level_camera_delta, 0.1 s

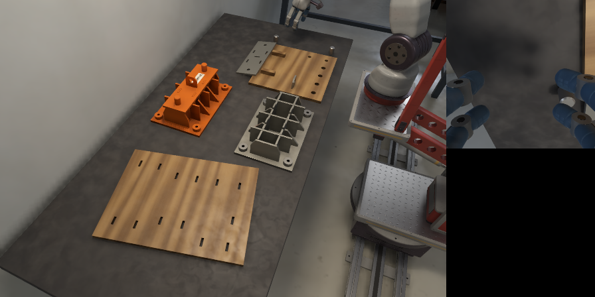R 328 741 1416, -9 98 20, -57 11 -81, 63, tips 19 -40 147, 18 39 147, -18 39 147, -18 -39 147. Base. Camera 840, 0 75 66, 100 0 0

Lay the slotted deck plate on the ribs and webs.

R444510490509510505513t500494500i500507500m500507500r500493500 B500500500
